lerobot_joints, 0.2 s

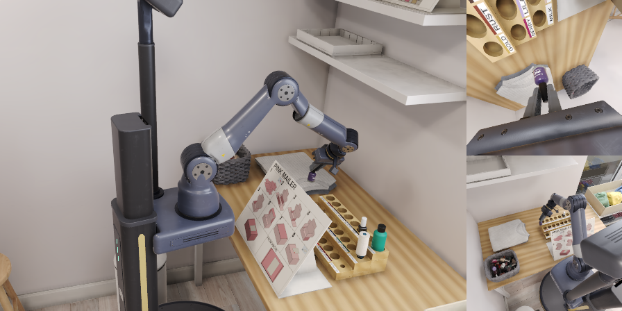R joints 13 51 70 37 77 -107, 565 24 207, -8 63 -77, -97 12 20, 15. Torso joints 534. Base. Camera -482 -1271 1034, 42 80 -44, 89 -45 4
{"j1.pos": 12.5, "j2.pos": 51.1, "j3.pos": 70.4, "j4.pos": 37.5, "j5.pos": 77.3, "j6.pos": -106.6, "grip.pos": 14, "t1.pos": 534.3, "forward.pos": 0.0, "left.pos": 0.0, "turn_left.pos": 0.0}

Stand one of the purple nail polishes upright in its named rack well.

{"j1.pos": 19.2, "j2.pos": 51.8, "j3.pos": 73.0, "j4.pos": 41.4, "j5.pos": 75.4, "j6.pos": -114.4, "grip.pos": 10, "t1.pos": 534.3, "forward.pos": 0.1, "left.pos": 0.0, "turn_left.pos": 0.0}
